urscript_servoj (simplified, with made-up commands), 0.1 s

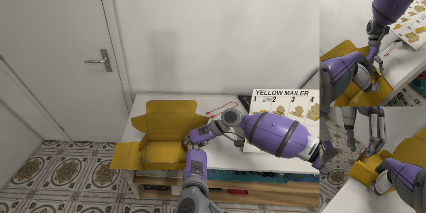R joints 84 47 -80 87 106 -56 -71, 473 -130 797, 2 4 -100, -9 100 4, 3, tips 14 41 120, 21 59 123, 5 59 122, -12 62 121. L joints 23 -1 -59 118 -49 -69 45, 385 -112 857, 46 -8 -88, -87 16 -47, 36, tips 15 -19 125, 21 -70 125, 4 -70 125, -12 -70 122. Torso joints 425. Base. Camera 171 6 1315, 75 6 -66, 8 -100 0
right: servoj([1.4732, 0.8200, -1.3908, 1.5220, 1.8567, -0.9692, -1.2337])
right: rq_move(247)
right: set_thumb([0.014, 0.041, 0.120])
right: set_index([0.021, 0.059, 0.123])
right: set_middle([0.005, 0.059, 0.122])
right: set_ring([-0.012, 0.062, 0.121])
left: servoj([0.4050, -0.0128, -1.0313, 2.0552, -0.8589, -1.2032, 0.7794])
left: rq_move(160)
left: set_thumb([0.015, -0.019, 0.125])
left: set_index([0.021, -0.070, 0.125])
left: set_middle([0.004, -0.070, 0.125])
left: set_ring([-0.012, -0.070, 0.122])
set_torso([0.425])
set_base([0.000, 0.000, 0.0000])

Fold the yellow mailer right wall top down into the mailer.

right: servoj([1.4645, 0.8133, -1.3970, 1.5101, 1.8531, -0.9659, -1.2397])
right: rq_move(255)
right: set_thumb([0.019, 0.064, 0.109])
right: set_index([0.020, 0.043, 0.116])
right: set_middle([0.005, 0.050, 0.117])
right: set_ring([-0.012, 0.063, 0.121])
left: servoj([0.4061, -0.0113, -1.0280, 2.0513, -0.8550, -1.1981, 0.7822])
left: rq_move(182)
left: set_thumb([0.015, -0.022, 0.125])
left: set_index([0.021, -0.069, 0.125])
left: set_middle([0.004, -0.069, 0.125])
